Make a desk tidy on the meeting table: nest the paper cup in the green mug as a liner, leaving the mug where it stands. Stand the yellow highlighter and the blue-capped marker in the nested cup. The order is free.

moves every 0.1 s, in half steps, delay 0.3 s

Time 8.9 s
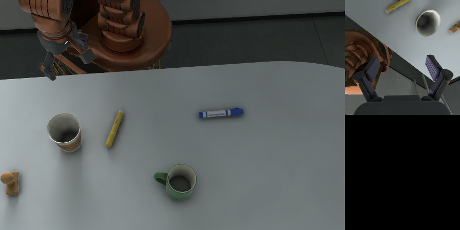C565 R452699379500600500438500422096e467642434

hold
R498508497498502497500
R492518493491504492500
R486532488485506487500
R479544483478510481500
R477552480475512477500
R475554481473512475500
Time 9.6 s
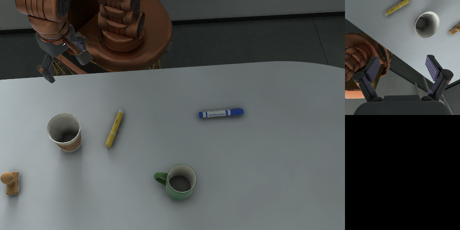C565 R450703378506600494436499423096e463642437

R474554479472514476500
R474556479473514478500
R474556479473514478500
R476554478472512476500
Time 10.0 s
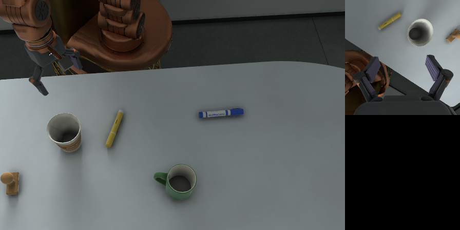C565 R445714373522594475429498430096e449648445

R475554481472512476500
R475550481473514478500
R481544485477512480500e443554528
R483532488482508486500e459544522
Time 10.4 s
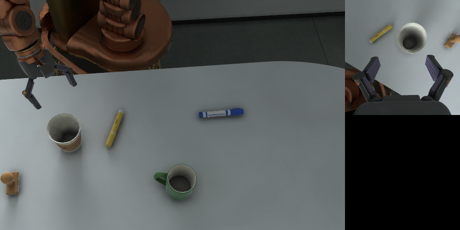C565 R440727368534583456423499437096e433658452

R490518493490506493500
hold
hold
hold
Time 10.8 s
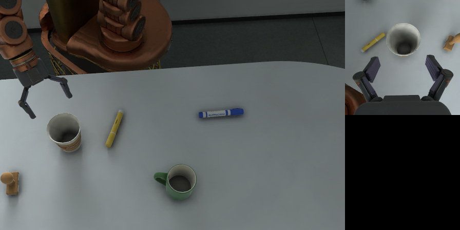C565 R437734366540572444419500442096e423668456

R500502497
R507514490
R514526479499500498500
R520538470
R526546465
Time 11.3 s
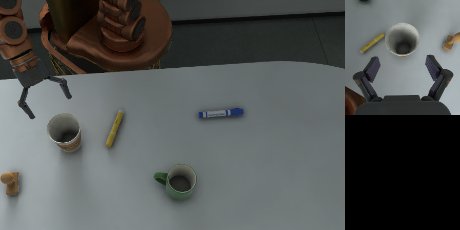C565 R437734365540572443418500442096e423668455

R529548465
R526546468
R522536473
R516528475498500501479
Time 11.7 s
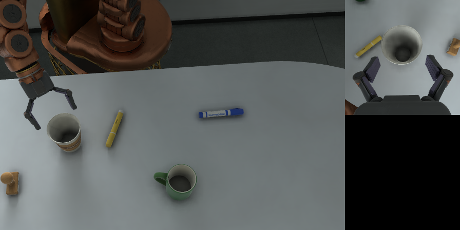C565 R441743358540572443418500442096e422673447

R510518487
R504508495
R502502499
hold
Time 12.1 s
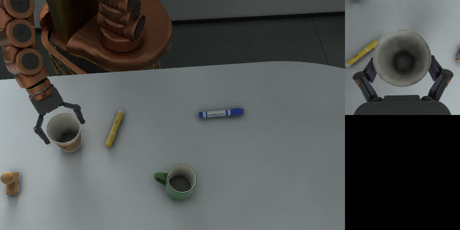C565 R445750353541572443419500442095e422676441

hold
hold
hold
hold
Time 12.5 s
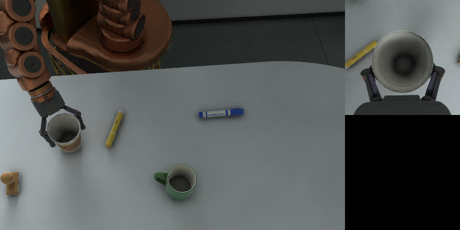C565 R446750353540572443419500442079e422676441

hold
R500480500
R503456498
R514426495
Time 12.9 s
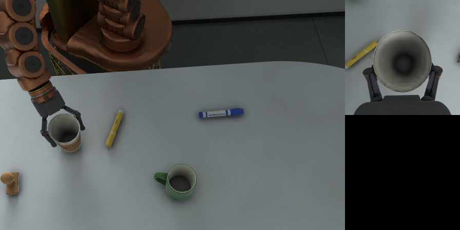C565 R446750353540572443419500442076e422676441

R524408489
R535402486500498500500
R545406483
R562422473
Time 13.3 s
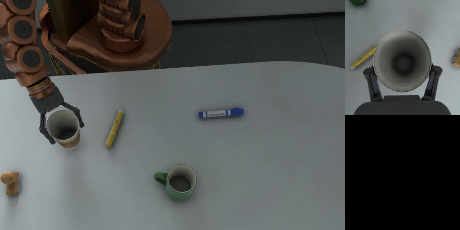C565 R447739352540572443418500442076e428668443

R581442468e562464473
R592460460499498498500e566472465
R598474460
R601486458499498498500
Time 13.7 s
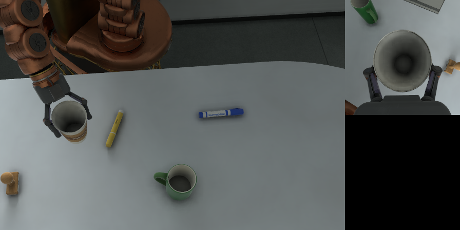C565 R456722348540572444419500441076e436660441

R602494459
R602498459499498498500
R602498459499498498500
R602496459
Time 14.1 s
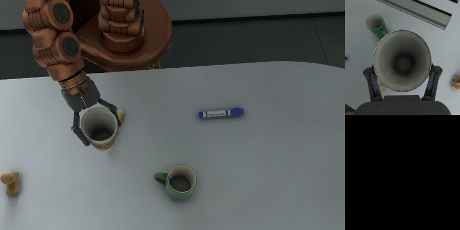C565 R479715339541572444420499441076e454655431

R601496458
R598504460
R594516461499498498500
R581524468
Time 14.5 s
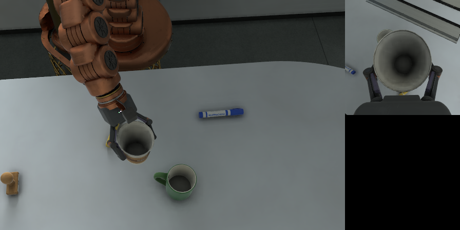C565 R501714330541573445420500440076e469654422

R566530475
R548536481
R532534486
R517520492
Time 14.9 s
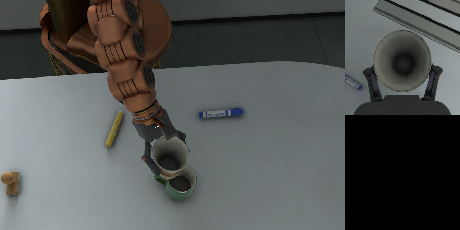C565 R519718323542573445421500439076e481657413

hold
hold
hold
R502516499500498500500
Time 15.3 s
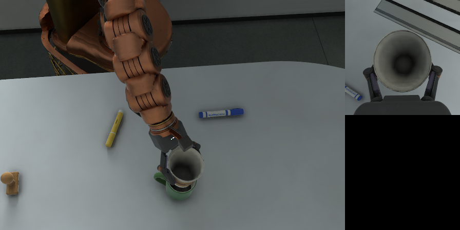C565 R525723320542572445421500439076e484660410

R504530499
R503542498
R500546500
R500542500
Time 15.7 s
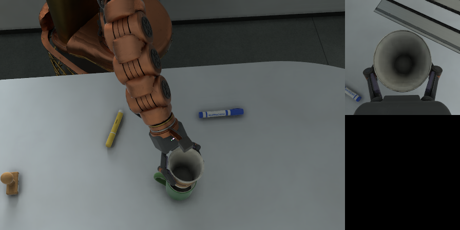C565 R526726320543572445421500438076e483661409

R501530502
R500520500
R500518500
R500512500
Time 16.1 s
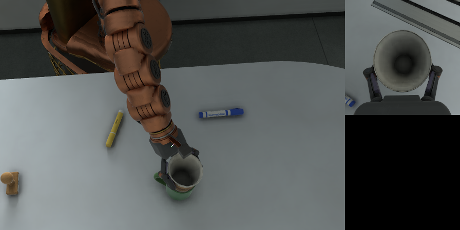C565 R526735320543572445421500438076e482664407

Re508500501
hold
hold
hold
